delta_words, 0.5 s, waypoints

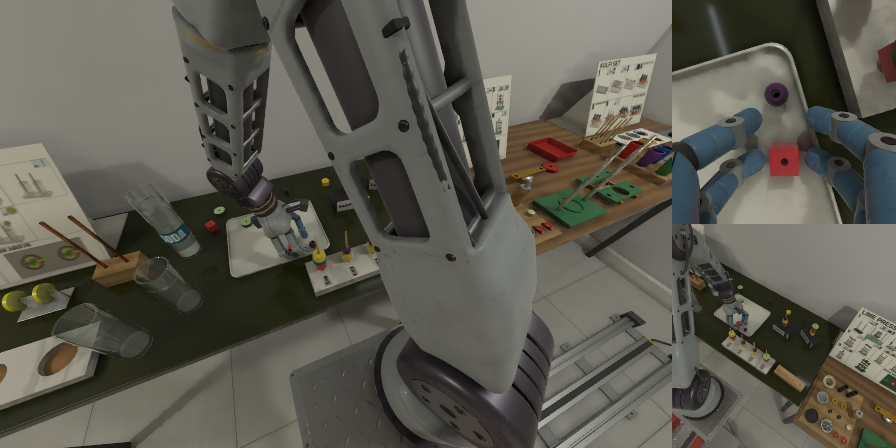R -103 488 363, 34 94 4, 10 0 -99, 32, tips 18 -24 147, 18 24 147, -18 24 147, -18 -23 147. Base. Head -21 48. Camera 519, 0 75 66, 100 0 0

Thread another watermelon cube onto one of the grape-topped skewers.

R right 0 close 14t500507500i500492500m500492500r500507500 B500500500
